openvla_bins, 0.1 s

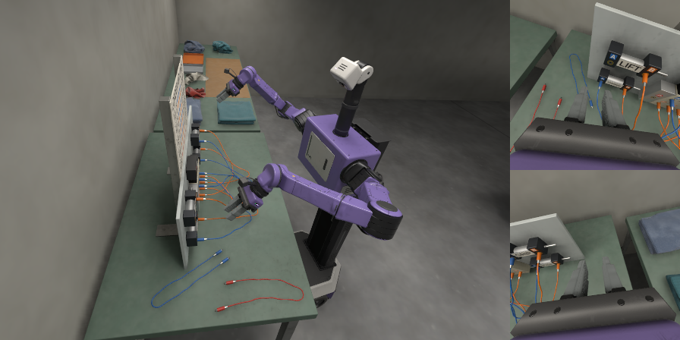R -202 -405 1486, -79 53 31, -14 -64 76, 28. L -89 149 913, -75 62 23, -30 -63 72, 28. Base. Camera 954, 8 -77 -64

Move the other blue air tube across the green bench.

128 128 128 128 128 128 77 122 148 125 127 126 128 77 128 128 128
